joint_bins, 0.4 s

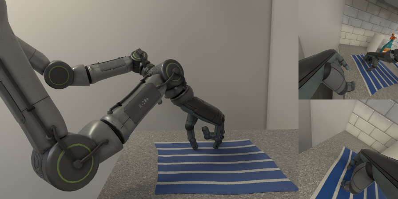R joints 15 8 104 -13 -88 45, 638 -327 18, 8 9 -99, 76 -65 0, 26, tips 18 25 148, 18 86 149, 7 52 88, -12 48 79, -25 47 71. L joints 47 -5 56 54 -78 -8, 688 -115 115, -48 -56 -68, -76 65 0, 27, tips 18 -25 148, 18 -87 149, 7 -52 88, -12 -48 79, -25 -46 71. Torso joints 896. Camera 68 -789 309, 61 77 -20, 78 -63 -5

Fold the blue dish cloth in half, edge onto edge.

128 128 128 128 128 128 52 128 130 128 128 125 128 128 128 128 128 128 128 128 128 128 128 128 127 128 128 128 60 128 128 128 128 128 128 128 128 128 128 128 128 128 128 128 128
